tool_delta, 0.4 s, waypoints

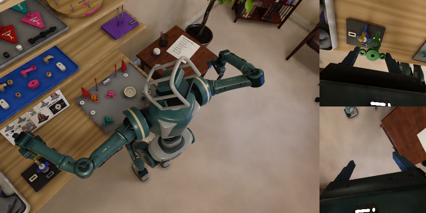R 583 1327 980, 0 100 0, -40 0 92, 110. L -460 1308 358, 1 100 2, 67 -2 74, 74. Base. Camera 1553, 13 88 46, 99 -15 0

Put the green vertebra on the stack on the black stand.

R500500500 L500450505501500499490 B500500500
